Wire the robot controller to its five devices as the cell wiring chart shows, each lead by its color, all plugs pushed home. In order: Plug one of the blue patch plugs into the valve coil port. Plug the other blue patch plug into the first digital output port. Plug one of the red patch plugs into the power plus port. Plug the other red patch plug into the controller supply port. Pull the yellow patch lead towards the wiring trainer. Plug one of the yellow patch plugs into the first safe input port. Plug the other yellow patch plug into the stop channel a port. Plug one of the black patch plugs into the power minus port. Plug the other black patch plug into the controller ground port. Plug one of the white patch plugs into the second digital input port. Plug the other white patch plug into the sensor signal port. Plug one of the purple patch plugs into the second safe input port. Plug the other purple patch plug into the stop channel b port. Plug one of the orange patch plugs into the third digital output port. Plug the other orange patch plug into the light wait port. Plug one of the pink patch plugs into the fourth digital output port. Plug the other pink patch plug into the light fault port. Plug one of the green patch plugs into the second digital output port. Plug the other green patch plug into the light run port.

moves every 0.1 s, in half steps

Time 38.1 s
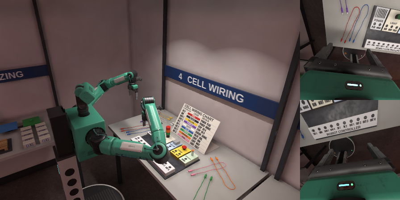C525 R494698554500600500553500415110e510684473 L459687671500600500553500415110e383672707

R498498499 L498498499
R498496499 L498496499
R498490499e501494502 L498492499e502494499
R498482499e501486502 L496484499e502486501
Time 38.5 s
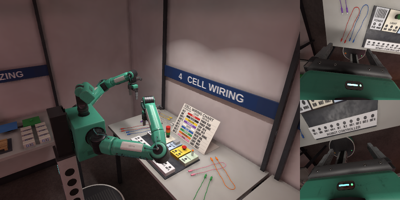C525 R494697554500600500553500415110e510683473 L459686671500600500553500415110e383671707

R496476499e501478502 L496474499e502478501
R496470499e500470500 L496468499e502470499
R498462499e501466502 L498462499e504466499
R498454499e503460505 L498454499e504460499
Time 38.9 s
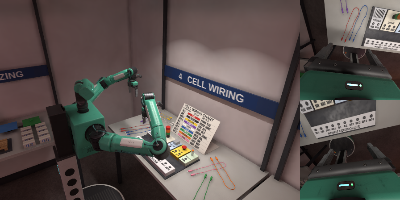C525 R494690554500600500553500415110e510677473 L459678671500600500553500415110e383665707

R498448499e501454504 L498448499e504454499
R496446499e501454504 L496448499e505454497
R496454499e501460504 L497454497e502460499
R498460499e501464502 L498460499e504462499
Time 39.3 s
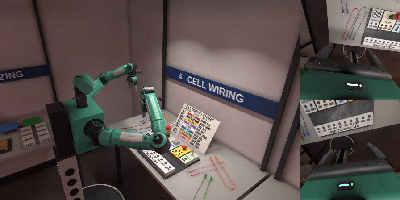C525 R494679554500600500553500415110e510667473 L459668671500600500553500415110e383655707

R498458499e501460502 L500458500e504460499
R498454499e501458502 L498454499e502456499
R496458499e501460502 L496458499e502460499
R496462499e501464502 L496462499e502464501
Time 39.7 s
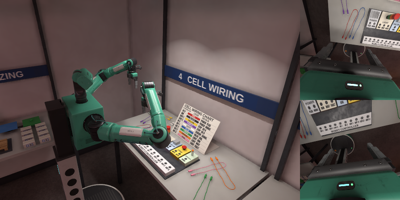C525 R494670554500600500553500415110e510658473 L459659671500600500553500415110e383646707

R498458499e501460502 L498460499e504462499
R498456499e501458502 L498456499e504458499
R498454499e501458502 L496454499e504458499
R498452499e501456502 L496450499e502456499
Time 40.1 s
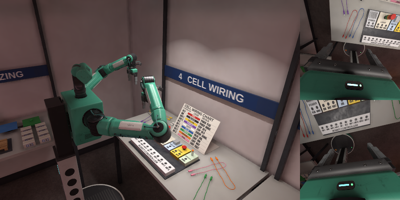C525 R494661554500600500553500415110e510649473 L459649671500600500553500415110e383637707

R496458499e501460502 L498458499e502460499
R496462499e501464502 L499464498e502464499
R498462499e501466502 L498462499e504466499
R498460499e501464502 L496460499e504464499
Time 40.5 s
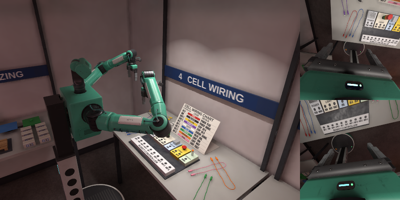C525 R494652554500600500553500415110e510640473 L459641671500600500553500415110e383628707

R498460499e501462502 L496460499e502462501
R496458499e501460502 L496458499e502460501
R496452499e501456502 L498452499e504456499
R496452499e501456502 L498452499e504456499
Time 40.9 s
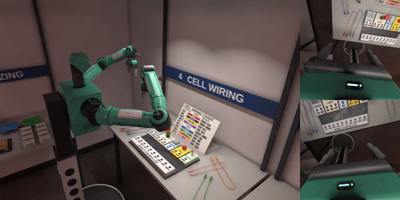C525 R494643554500600500553500415110e510631473 L459631671500600500553500415110e383619707

R498456499e501458502 L496456499e502456499
R498458499e501460502 L496458499e502458499
R498458499e501460502 L498458499e504462499
R496454499e501458502 L498454499e504458499
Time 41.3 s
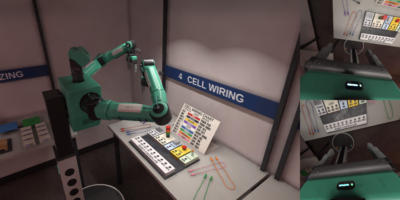C525 R494634554500600500553500415110e510622473 L459622671500600500553500415110e383609707

R496452499e501456504 L496452499e502456499
R496458499e501462502 L496458499e502460499
R496462499e501464502 L496462499e504464499
R498458499e501460502 L498458499e504462499
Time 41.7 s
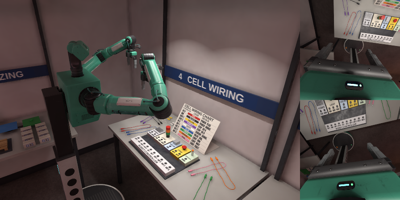C525 R494625554500600500553500415110e510612473 L459613671500600500553500415110e383600707

R498458499e501462502 L498460499e504462499
R498464499e501464502 L497464497e502464501
R496472499e500468500 L496472499e501468502
R496480499e500478500 L496480499e502478501
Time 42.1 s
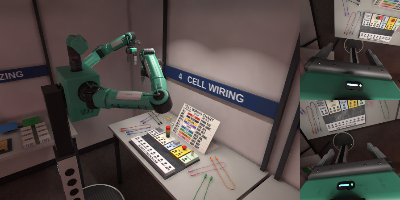C525 R494618554500600500553500415110e510604473 L459607671500600500553500415110e383592707

R496488499e501490502 L496488499e502490499
hold
hold
hold
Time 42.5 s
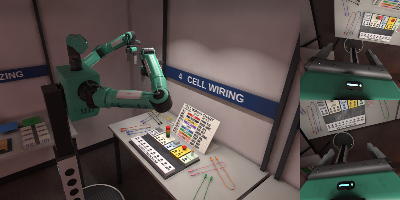C525 R494617554500600500553500415110e510603472 L459606671500600500553500415110e383591707

hold
hold
B503498500
B510493500
B519487501
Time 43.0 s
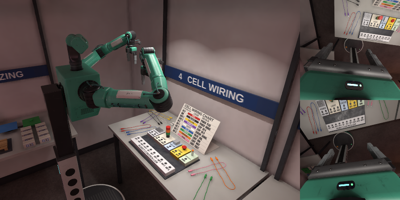C525 R494617554500600500553500415110e512603472 L459605671500600500553500415110e385591707

B527481502
B534476502
B540472502
B546468502
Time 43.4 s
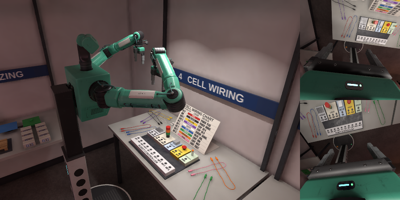C525 R511617555500600500554500416110e530603473 L475606671500600500554500416110e402591706

B550466502
B552465502
B552464503
R498498499 B551464503
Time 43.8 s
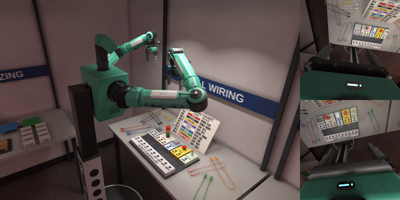C525 R541617554500600500554500416110e557603472 L504606670500600500554500416110e427591705

B549466502
B547468502
B542471502
B536475502
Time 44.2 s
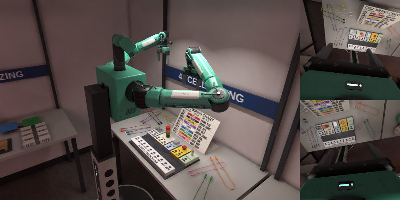C525 R566617554500600500555500416110e582603472 L528605670500600500555500416110e451591705

B529480501
B521486501
B512492501
hold
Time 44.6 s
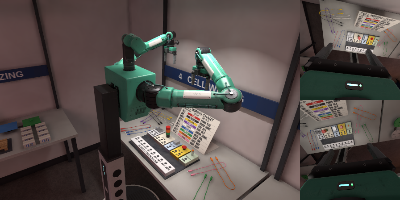C525 R577617554499600500555500417110e594603473 L539606670499600500555500417110e461591704

hold
hold
hold
hold
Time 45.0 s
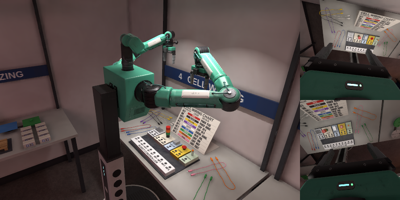C525 R576617554500600500555500417110e594603473 L538605670500600500555500417110e462591704

hold
hold
hold
hold
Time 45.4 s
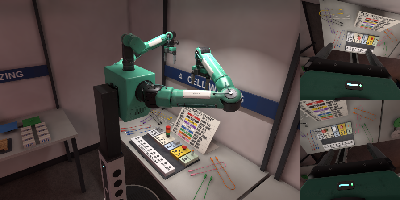C525 R577617554500600500555500417110e594603473 L539606670500600500555500417110e462591704

hold
E504501
E522506
E547512
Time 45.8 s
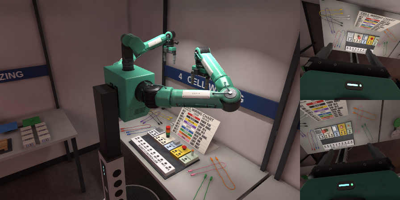C525 R577617554500600500555500417110e594603473 L539605670500600500555500417110e462591704

E564517
E560515
hold
hold
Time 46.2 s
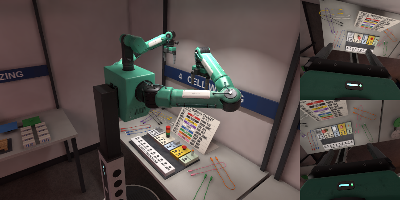C525 R577617554500600500555500417110e594603473 L539605670500600500555500417110e462591704

hold
hold
hold
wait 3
R494500501501502503500
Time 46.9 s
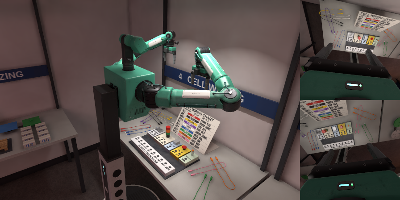C525 R577617554500600500555500417110e594603473 L539605670500600500555500417110e462591704

R488504504503504507500
R481508507507506512500
R472510510508510517500e498508489
R465510513509516526500e495504489
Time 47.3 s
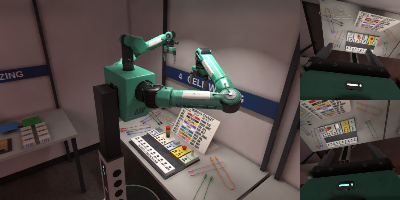C525 R573619556491600504550508414110e594604472 L539605670500600500555500417110e462591704

R457510517510520531500e495510482
R449510521511524537500e494512484
R443504524511530544500e491510477
R441496527510536553500e490516472
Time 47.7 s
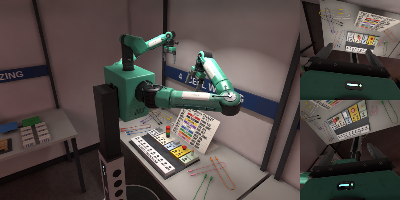C525 R563621561467593516529526408110e592606467 L539605670500600500555500417110e462591704

R441486530509540559500e489518473
R444476532506546567500e486516471
R451464537501552573500e484514467
R464450543498556581500e482514466
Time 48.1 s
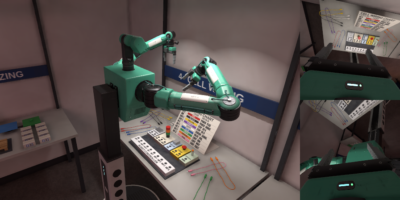C525 R552616569436567537481533407110e589609460 L539605670500600500555500417110e462591704

R484442545493560585500e481520463
R508438546489562591500e477520465
R532438548483566600500e478516461
R562446544481566603500e476512460
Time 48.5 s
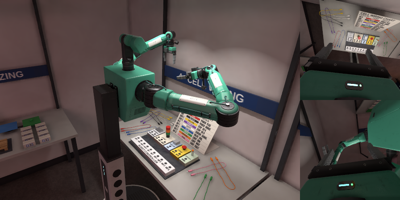C525 R553604579429523566431494428110e584612452 L539605670500600500555500417110e462590704

R590458539479566609500e474510460
R615478529477566612500
R636504520474568617500
R646534502475566616500
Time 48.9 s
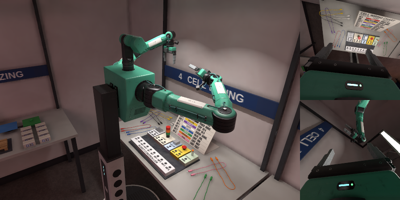C525 R578599585466490594441425471110e578614443 L539605670500600500555500417110e462591704

R649562482478566615500
R646588463478566615500
R632614444479566614500
R612632426481566608500
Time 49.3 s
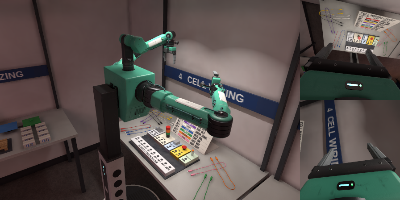C525 R609618578521501598516401497110e570615435 L539605670500600500555500417110e462591704

R588648409480568605500
R562656397481568600500
R533652390480564590500
R508642387480560583500
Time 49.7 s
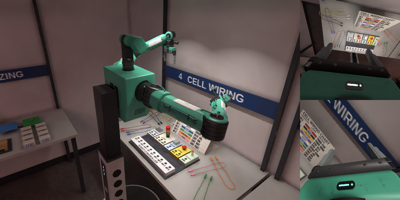C525 R624650557550541576576437484110e563614428 L539605670500600500555500417110e462591704

R487632387481560579500
R469618392479556570500
R457598403480548561500
R451582412481544553500
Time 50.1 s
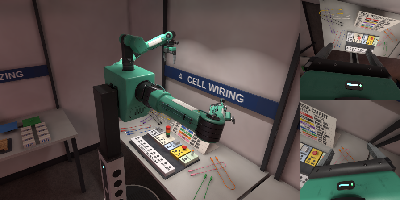C525 R619677533544576548587479455110e557613424 L539605670500600500555500417110e462591704

R450566423484538545500
R453550434484532538500
R458536448487526530500
R467524463490518522500
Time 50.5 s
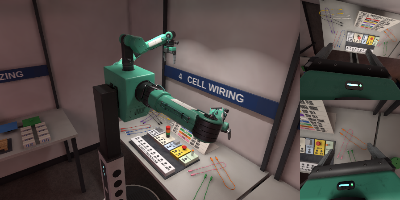C525 R609689518529591530576497435110e553611422 L539605670500600500555500417110e462591704

R475516476493512514500
R486506488496506507500
hold
R497498501
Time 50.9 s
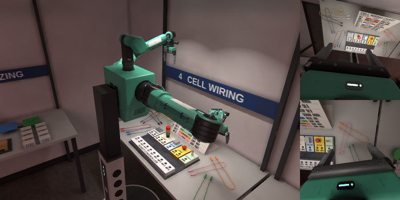C525 R606691515524594525572500431110e553611422 L539605670500600500555500417110e462591704

R497498501500500500500
hold
L496500499
L495504497497500501500
L494514494490500501500
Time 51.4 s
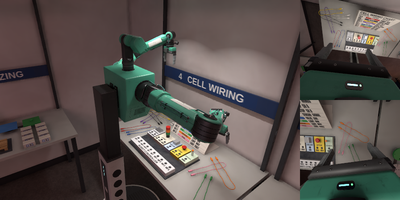C525 R606691515524594525572500431110e553611422 L539606669500600498555499417110e462591704

L495528487481498499500e490520508
Re503508502 L492540480474496499500e481526511
L487548472466494501500e477538513
L485552461457492503500e471544514
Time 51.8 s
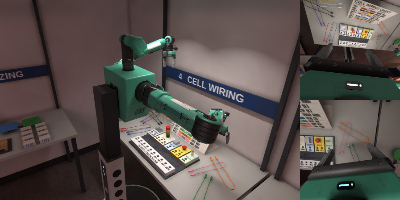C525 R606691515524594525572500431110e552612421 L537616664499597476558481421110e458597707

L482554454450488503500e463552516
L480552451443482505500e456558516
L478546444435476507500e445558514
L478536444430470511500e438560514
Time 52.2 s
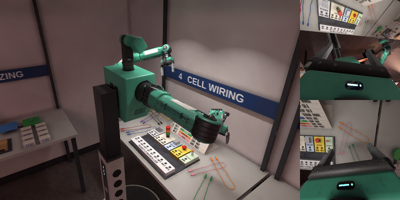C525 R606692515524594525572500431110e552612421 L534627652502578437570454445110e448608710

L479524449424462516500e430564508
L484512460419454523500e423560503
L491508477418446529500e415558498
R497498501 L500506500415440537500e408548493
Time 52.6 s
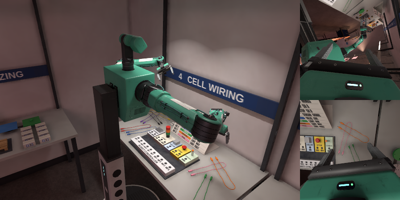C525 R606691515524594525572500431110e553611422 L532630645521532407589455504110e431621711

L506512523415434544500
L511526548417428552500
L510546572419428559500
L502574590422426566500
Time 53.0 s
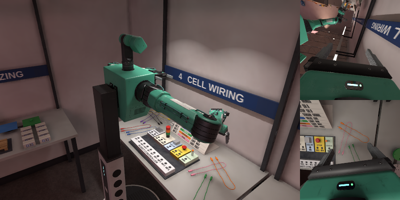C525 R606691515524594525572500431110e553612422 L534638658564495424576515563110e409628708

L488604600426424573500
L465630602429426577500
L437652593434428581500
L407670580436430585500
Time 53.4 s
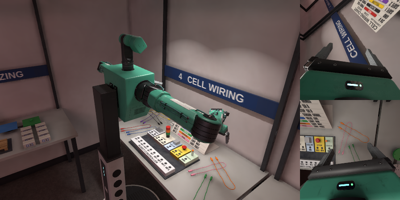C525 R606691515524594525572500431110e553612422 L525668679594516468508577563110e390624701

L379672558440434585500
L351668535445438586500
L335648509450444582500
L326626486454450580500
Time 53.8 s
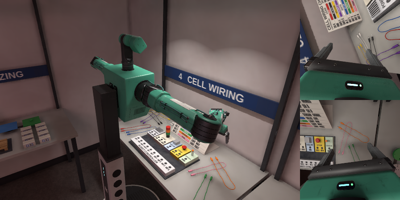C525 R606691515524594525572500431110e553612422 L492703686575565492436576515110e377612695

L325602466457456575500
L329576453460460570500e479452481
L340552448466464564500
L358532445470472555500
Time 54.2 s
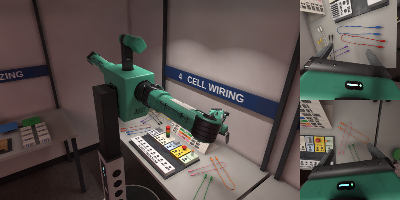C525 R606691515524594525572500431110e553612422 L455718676537592487409534475110e373600691

L378516449475476548500
L403504454479482539500
L428500464484486530500
L452498475488490521500
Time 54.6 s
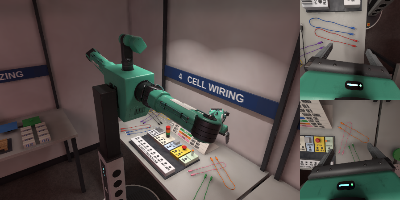C525 R606691515524594525572500431110e553612422 L435719668514596477408503460110e372593689

L476498486493496510500
L491498496
hold
hold
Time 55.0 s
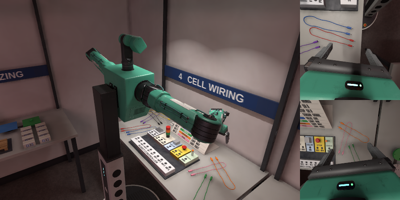C525 R606691515524594525572500431110e553612422 L433719667511596475409500459110e372592689

L501500498500500500460
L506506494499496504460
L512516493498490511460
L518524491498480521460
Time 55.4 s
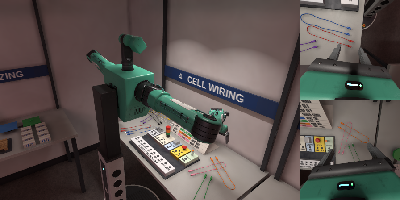C525 R606691515524594525572500431110e553612422 L435721666508596474410496456058e373596691

L521530487497470529469
L526536483498460539500
L529538481500454546500
L532540481505452549500
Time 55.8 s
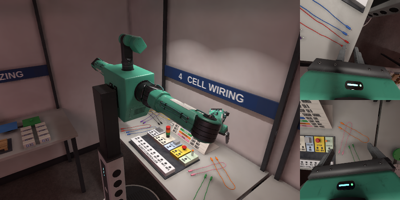C525 R606691515524594525572500431110e553612422 L442730662485595473436470430027e379616696

L532542481509452552500
L531544480511452551500
L531542480516454552500
L529542479520454552500
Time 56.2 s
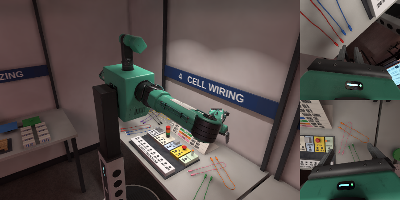C525 R606691515524594525572500431110e553612422 L449739658459587472479461410027e393642699

L531542480526456551500
L531542480529458551500
L531542480530462549500
L525540481530468545500
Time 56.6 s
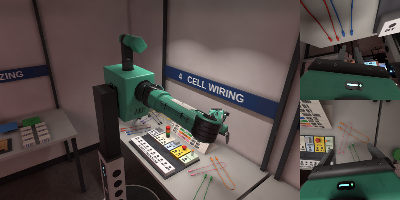C525 R606691515524594525572500431110e553612422 L456749654437573473520482404027e410663695

L517540485529474539500
L503546485521482526500
L491550484512490515500e530532481
L486542486506496506500
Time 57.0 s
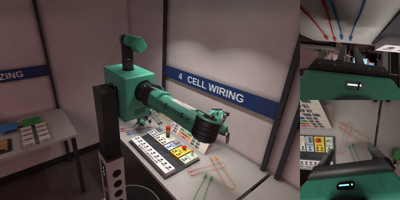C525 R606691515524594525572500431110e553612422 L456758651428564475532499405027e421674690

L487528491
L491514496
hold
hold
hold
